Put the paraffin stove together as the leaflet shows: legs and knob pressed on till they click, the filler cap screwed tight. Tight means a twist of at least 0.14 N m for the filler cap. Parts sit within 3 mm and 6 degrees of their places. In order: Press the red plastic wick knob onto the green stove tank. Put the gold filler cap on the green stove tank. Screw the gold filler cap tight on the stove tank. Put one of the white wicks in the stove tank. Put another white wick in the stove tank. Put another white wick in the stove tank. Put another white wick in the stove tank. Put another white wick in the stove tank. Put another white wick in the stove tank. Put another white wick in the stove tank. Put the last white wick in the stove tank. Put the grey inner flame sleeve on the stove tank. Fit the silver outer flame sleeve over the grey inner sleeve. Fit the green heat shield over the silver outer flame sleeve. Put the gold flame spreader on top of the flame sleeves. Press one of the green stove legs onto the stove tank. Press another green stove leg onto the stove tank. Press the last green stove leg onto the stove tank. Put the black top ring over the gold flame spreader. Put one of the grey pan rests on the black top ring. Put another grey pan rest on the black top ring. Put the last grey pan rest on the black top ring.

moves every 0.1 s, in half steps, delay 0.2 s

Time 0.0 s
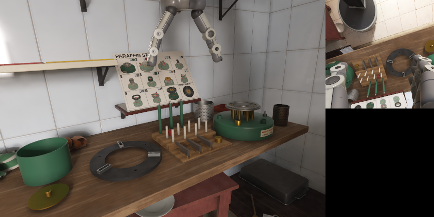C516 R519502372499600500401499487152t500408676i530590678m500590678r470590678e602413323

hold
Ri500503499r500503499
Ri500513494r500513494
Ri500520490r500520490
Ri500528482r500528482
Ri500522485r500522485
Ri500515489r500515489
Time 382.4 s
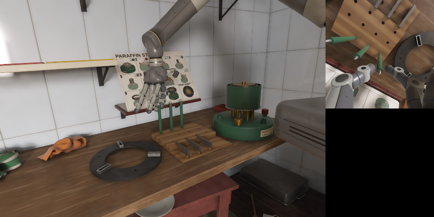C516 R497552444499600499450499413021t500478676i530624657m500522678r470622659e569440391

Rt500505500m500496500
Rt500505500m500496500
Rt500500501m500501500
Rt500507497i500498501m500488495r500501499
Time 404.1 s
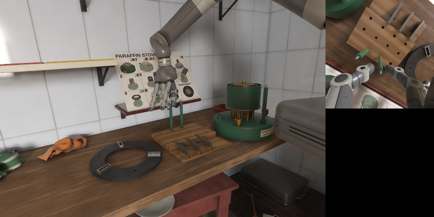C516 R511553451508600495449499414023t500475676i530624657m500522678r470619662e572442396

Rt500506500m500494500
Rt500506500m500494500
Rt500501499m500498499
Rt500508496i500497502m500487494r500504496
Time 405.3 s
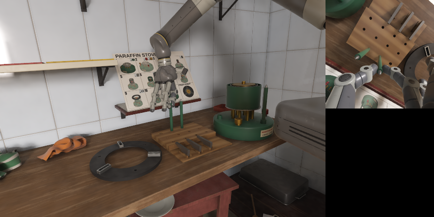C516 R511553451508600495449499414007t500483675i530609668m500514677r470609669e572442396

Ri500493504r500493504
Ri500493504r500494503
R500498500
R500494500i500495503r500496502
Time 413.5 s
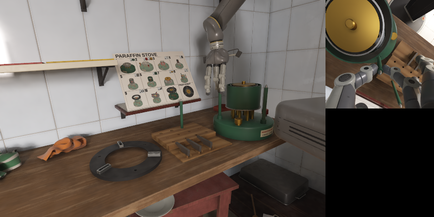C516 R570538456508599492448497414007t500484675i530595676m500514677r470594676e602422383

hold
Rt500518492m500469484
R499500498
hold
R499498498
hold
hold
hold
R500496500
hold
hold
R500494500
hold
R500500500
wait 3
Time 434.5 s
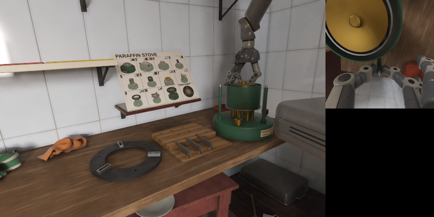C516 R611538479503600505441498581007t500483675i530595676m500513677r470600675e606425388

hold
R501500502
hold
hold
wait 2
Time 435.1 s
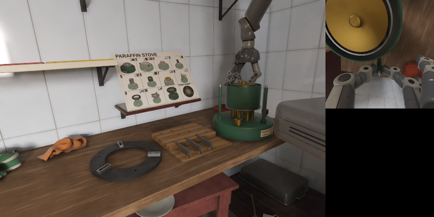C516 R611538479503600504441498581007t500483675i530595677m500513677r470600675e606425388

hold
R500502500
R500500500
hold
hold
R500498500
hold
R500496500
hold
hold
R500494500
R501494502
R500500500
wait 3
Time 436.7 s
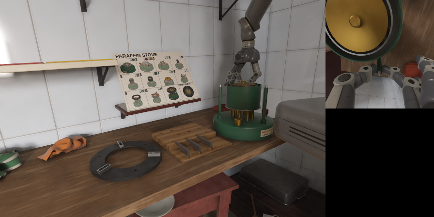C516 R611538479503600504441498581007t500483675i530595677m500513677r470600675e606425388

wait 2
Rt500517492m500474487
Rt500508497m500488495
Rt500499500m500501500
Rt500498500m500502500
Rt500497500m500503500
Rt500496500m500503500
Rt500495500i500511494m500506500r500509494
Ri500517491r500514491
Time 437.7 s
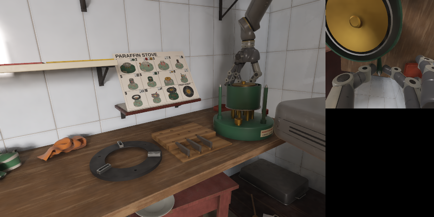C516 R611538479503600504441498581014t500479675i530595677m500517678r470600675e606425388

Ri500519489r500519487
Ri500516489r500515489
Ri500512491r500511491
Ri500510492
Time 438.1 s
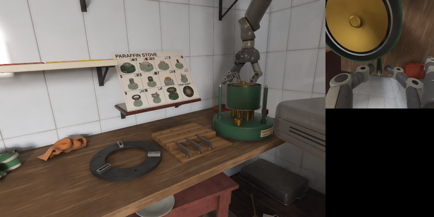C516 R611538479503600504441498581023t500475675i530614666m500522678r470618663e606425388

Ri500507494r500504497
Rr500502498
hold
hold
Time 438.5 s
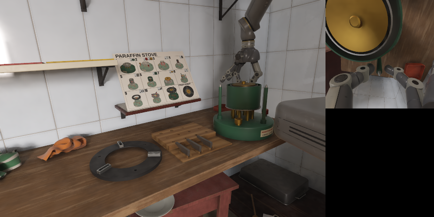C516 R611538479503600504441498581023t500475675i530624658m500522678r470624657e606425388

R500494500
R502486499
R502478499
R500472500
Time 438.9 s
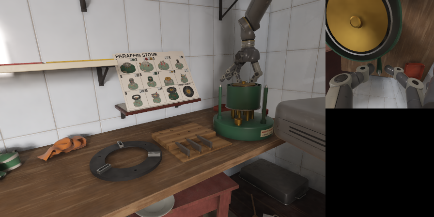C516 R611537479503600504441498581023t500475675i530624657m500522678r470624657e606424388

R500466500
R500462500
R502468499
R500478500
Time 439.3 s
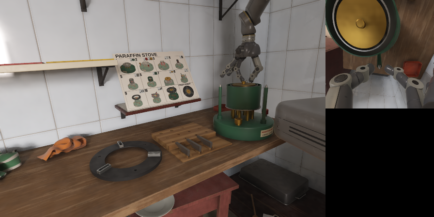C516 R611531479503600504441498581023t500475675i530624657m500522678r470624657e607423386

R500488500
hold
hold
Rt500500501
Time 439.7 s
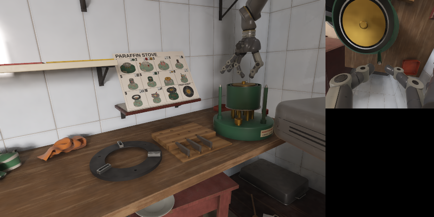C516 R611526479503600504441498581023t500475675i530624657m500522678r470624657e607422384

Rt500494503i500498502m500506502r500498502
Rt500478507i500489509m500521505r500489509
Rt500456506i500477516m500543506r500477516
Rt500443500i500475517m500552502r500473517
Rt500451495i500477513m500542497r500476513
Ri500485507m500528494
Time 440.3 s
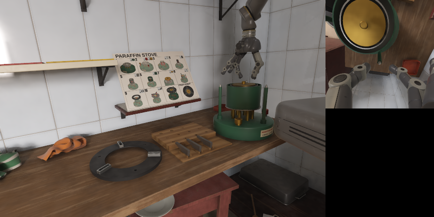C516 R611526479503600504441498581061t500458682i530615665m500542683r470615665e607422384

Rt500484495m500516495
Rt500492497
Rt500496498
R497498497500498500500
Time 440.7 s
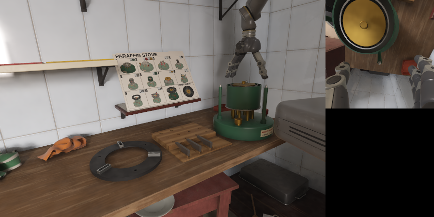C516 R611526479503600504441498581152t500411678i530591678m500586680r470592677e607422384

R492498495500496500500t500501499i500498500m500499499r500497500
R485496488500492500500t500509500i500490500m500490500r500489501
R479494484500488500500t500512500i500488500m500488500r500487500
R468490478500484500500t500511500i500489500m500488500r500488500
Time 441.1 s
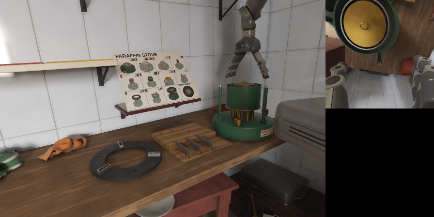C516 R610526478503600504440498580152t500408676i530590678m500590678r470590678e607422383

R459488470498478501500t500508499i500489499m500489499r500489499
R453486464497474499500t500507500i500489500m500489500r500489500
R447486460497472499500t500506500i500489500m500490500r500494500
R446486458498470501500t500507499i500488500m500488500r500490500
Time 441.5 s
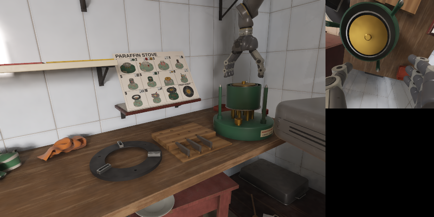C516 R602524472502600504429499570127t500422676i530573678m500572678r470573678e606418377

R449490459498472501500t500507499i500488500m500488500r500488500
R445494461498472501500t500508499i500488500m500488500r500488500
R438496459498470501500t500509500i500490500m500495500r500488500
R435500456498470501500t500510500i500495500m500495500r500495500
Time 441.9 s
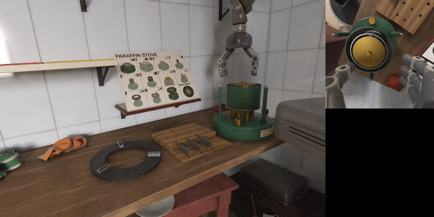C516 R590521463502600504415499553106t500429676i530559678m500559678r470560678e605415370

R435506458498470501500t500510500i500496500m500496500r500495500
R436510460497470499500t500511500m500496500
R438510459498472501500t500501500m500499500r500498500
R438510455498472501500t500505500i500495500m500495500r500495500
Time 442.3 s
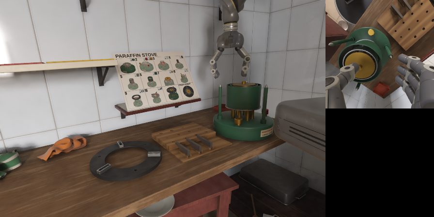C516 R576522454501600503405500531090t500440676i530552678m500552678r470552678e603414365

R438510453498470501500t500503500i500499500m500499500r500499500
R435512456498468501500t500505500
R435510458498470501500t500504500i500499500m500499500r500499500
R437510455498470501500i500501500m500501500r500501500
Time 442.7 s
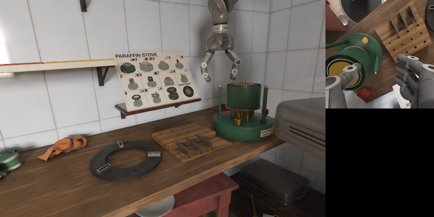C516 R562524444500600502400500509082t500444676i530549678m500550678r470549678e602413363

R439508456498472501500t500501500
R439508456498472501500
R435512458498472501500i500501500
R431516457498474501500
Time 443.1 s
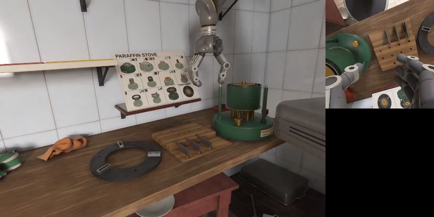C516 R550526435500600501401500489080t500447676i530549678m500550678r470550678e600413362

R427518459500476500500
R428522461500480500500
R432526461500482500500
R430532460500482500500
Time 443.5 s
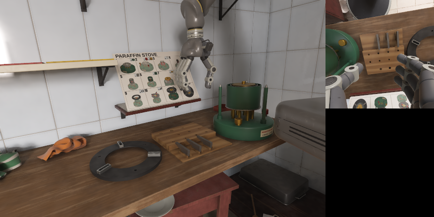C516 R533530425500600501406500467080t500447676i530550678m500550678r470550678e593415364

R425536458501484502500
R425534458501484502500
R430532460500484500500
R427532459500484500500
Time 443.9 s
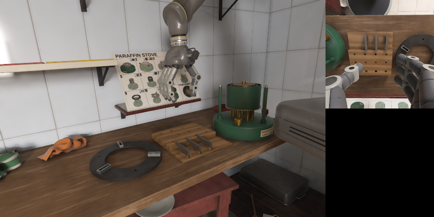C516 R516537416501600501411501455080t500447676i530550678m500550678r470550678e585419368

R424534456501484502500e449524506
R422532456501484502500
R425530458502482499500
R426530461502482499500
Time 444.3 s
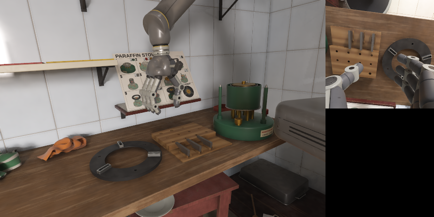C516 R502544408501600501416501446080t500447676i530550678m500550678r470550678e576423370

R429532463501484502500
R430532460501486502500
R427532459500484500500
R425534458500482500500
